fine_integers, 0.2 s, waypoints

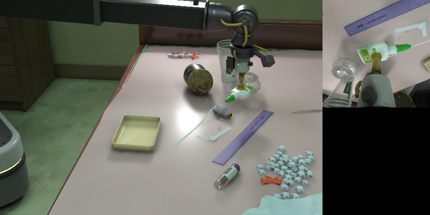R 819 693 89, 4 -3 -100, 19 -98 4, 0. Camera 1550 -112 615, -71 51 -48, 60 80 -2
81902,69273,8880,30937,2919,612,0

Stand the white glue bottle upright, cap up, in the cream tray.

81347,67743,11068,30321,3852,1615,0
